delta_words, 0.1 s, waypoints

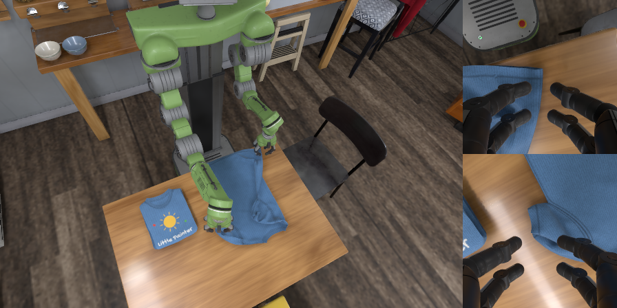R 18 1114 293, 0 100 0, 100 0 2, 40, tips 18 -28 147, 18 28 147, -18 28 147, -18 -28 147. L 237 1167 702, -1 100 0, 99 1 14, 21, tips 18 19 146, 18 -18 146, -18 -18 146, -18 17 146. Base. Camera 1205, 6 86 50, 100 -6 0

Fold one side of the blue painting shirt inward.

R down 1 cw 1 close 1t500500500i500501500m500500500r500500500 L down 16 away 3 cw 1 open 1t500500500i500499500m500498501r500502500 B499500500
